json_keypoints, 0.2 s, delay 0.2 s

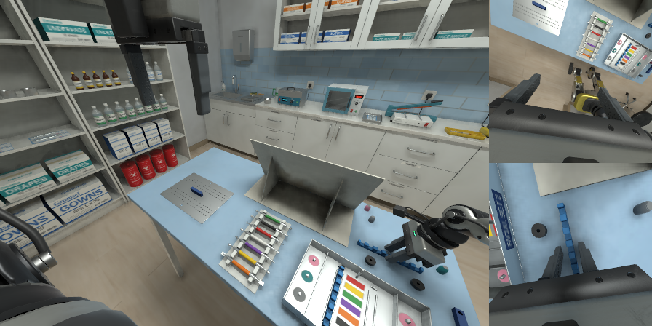R 561 -240 24, 3 29 -96, 99 -11 0, 30. L 306 263 473, 0 0 -100, 0 -100 0, 110. Base. Camera 119 40 533, 74 38 -55, 46 -89 0
{"right": {"points": [557.5, -275.4, 138.3, 536.3, -237.5, 23.6, 586.3, -243.0, 23.6]}, "left": {"points": [306.1, 262.9, 593.0, 306.1, 197.9, 473.0, 306.2, 327.9, 472.9]}, "base": [0.0, 0.0, 0.000]}

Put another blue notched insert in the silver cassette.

{"right": {"points": [557.7, -275.9, 137.9, 547.9, -239.3, 23.2, 575.1, -242.3, 23.2]}, "left": {"points": [306.1, 262.9, 593.0, 306.0, 197.9, 473.0, 306.1, 327.9, 473.0]}}
